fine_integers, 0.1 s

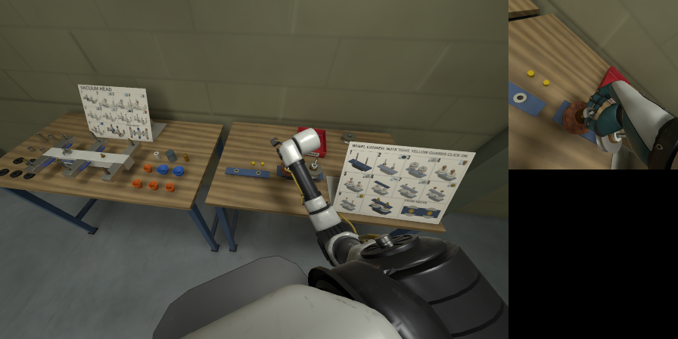R 498 -387 122, 0 0 -100, 88 -47 0, 18, tips 15 29 124, 24 63 125, 7 62 125, -10 43 56, -22 42 51. Base. Head -22 50. Camera 63 -33 692, 59 -24 -77, -37 -93 0
49835,-38740,12243,26894,16140,10,1817,1502,2940,12390,2402,6340,12491,668,6175,12528,-1026,4291,5603,-2177,4189,5073,0,0,0,-3841,8719

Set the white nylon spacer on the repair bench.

49839,-38719,12971,26904,16150,-4,323,1539,3819,12178,2349,5981,12400,641,5697,12359,-1063,4240,5584,-2101,4107,5119,8,-18,1,-3839,8719
